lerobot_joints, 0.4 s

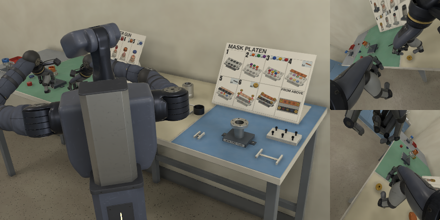R joints 84 -5 -76 52 71 -62 10, 645 152 51, 0 0 -100, 68 73 0, 23, tips 16 20 107, 17 74 108, 6 43 74, -10 40 66, -21 39 59. L joints 73 52 -52 100 64 -84 29, 600 271 120, 0 0 -100, -99 17 0, 26, tips 16 -18 107, 16 -76 108, 6 -43 74, -10 -40 66, -21 -39 59. Torso joints 554. Base. Camera -1040 -33 785, 88 -13 -45, -17 -98 -5
{"right_j1.pos": 84.3, "right_j2.pos": -4.9, "right_j3.pos": -75.6, "right_j4.pos": 52.4, "right_j5.pos": 70.7, "right_j6.pos": -61.7, "right_j7.pos": 9.6, "right_grip.pos": 24, "right_thumb_x.pos": 16.2, "right_thumb_y.pos": 20.3, "right_thumb_z.pos": 106.7, "right_index_x.pos": 16.7, "right_index_y.pos": 73.5, "right_index_z.pos": 107.6, "right_middle_x.pos": 6.5, "right_middle_y.pos": 43.3, "right_middle_z.pos": 73.8, "right_ring_x.pos": -10.0, "right_ring_y.pos": 40.5, "right_ring_z.pos": 65.9, "right_little_x.pos": -21.2, "right_little_y.pos": 39.1, "right_little_z.pos": 59.4, "left_j1.pos": 73.0, "left_j2.pos": 52.3, "left_j3.pos": -51.8, "left_j4.pos": 99.5, "left_j5.pos": 64.2, "left_j6.pos": -83.6, "left_j7.pos": 28.9, "left_grip.pos": 28, "left_thumb_x.pos": 16.0, "left_thumb_y.pos": -18.0, "left_thumb_z.pos": 106.7, "left_index_x.pos": 16.2, "left_index_y.pos": -75.6, "left_index_z.pos": 108.0, "left_middle_x.pos": 6.5, "left_middle_y.pos": -43.5, "left_middle_z.pos": 73.8, "left_ring_x.pos": -9.9, "left_ring_y.pos": -40.4, "left_ring_z.pos": 65.7, "left_little_x.pos": -21.1, "left_little_y.pos": -39.2, "left_little_z.pos": 59.5, "t1.pos": 553.7, "forward.pos": 0.0, "left.pos": 0.0, "turn_left.pos": 0.0}

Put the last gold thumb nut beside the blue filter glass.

{"right_j1.pos": 84.3, "right_j2.pos": -5.3, "right_j3.pos": -76.4, "right_j4.pos": 51.6, "right_j5.pos": 71.0, "right_j6.pos": -60.9, "right_j7.pos": 9.5, "right_grip.pos": 24, "right_thumb_x.pos": 16.6, "right_thumb_y.pos": 20.7, "right_thumb_z.pos": 106.7, "right_index_x.pos": 16.3, "right_index_y.pos": 73.3, "right_index_z.pos": 107.6, "right_middle_x.pos": 6.1, "right_middle_y.pos": 43.3, "right_middle_z.pos": 73.5, "right_ring_x.pos": -10.1, "right_ring_y.pos": 40.4, "right_ring_z.pos": 66.0, "right_little_x.pos": -20.8, "right_little_y.pos": 39.2, "right_little_z.pos": 59.1, "left_j1.pos": 73.0, "left_j2.pos": 52.3, "left_j3.pos": -51.8, "left_j4.pos": 99.5, "left_j5.pos": 64.2, "left_j6.pos": -83.6, "left_j7.pos": 28.8, "left_grip.pos": 28, "left_thumb_x.pos": 15.2, "left_thumb_y.pos": -18.3, "left_thumb_z.pos": 106.6, "left_index_x.pos": 16.2, "left_index_y.pos": -75.5, "left_index_z.pos": 108.0, "left_middle_x.pos": 6.5, "left_middle_y.pos": -43.5, "left_middle_z.pos": 73.9, "left_ring_x.pos": -10.0, "left_ring_y.pos": -40.1, "left_ring_z.pos": 65.9, "left_little_x.pos": -20.8, "left_little_y.pos": -39.2, "left_little_z.pos": 59.6, "t1.pos": 554.0, "forward.pos": 0.0, "left.pos": 0.0, "turn_left.pos": 0.0}
